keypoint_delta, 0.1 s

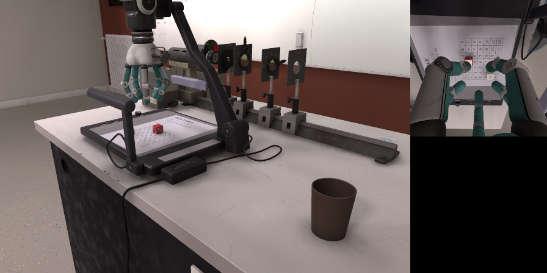R -171 218 934, 0 100 0, -98 0 19, 54, tips 0 -36 147, 33 -11 147, 20 29 147, -20 29 147, -33 -11 147. Camera 379, -1 35 94, 100 2 0

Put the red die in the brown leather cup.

R518519498504500499495500503t500500499i500500500m500500500r500500500l500500500
